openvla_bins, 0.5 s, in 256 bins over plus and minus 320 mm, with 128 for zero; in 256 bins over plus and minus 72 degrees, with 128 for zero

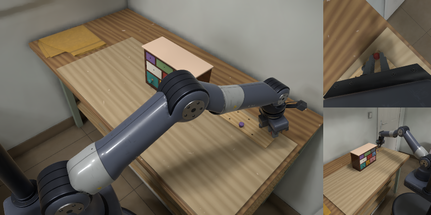R 407 89 901, 32 61 73, 21 70 -68, 18. Base. Camera 747, 1 -69 -72

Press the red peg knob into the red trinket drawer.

117 122 118 113 122 116 0 128 128 128
